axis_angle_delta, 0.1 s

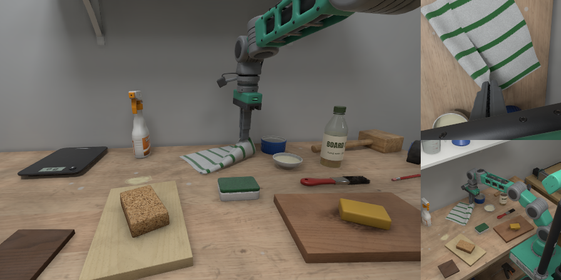R 702 112 958, 7 1 -100, 98 18 7, 2. Camera 47 280 1150, 95 -8 -30, -9 -100 -1

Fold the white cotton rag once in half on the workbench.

position: 0.8 0.2 -0.6; rotation: 0.15 -0.42 -0.90 2.2; gripper: 0.4
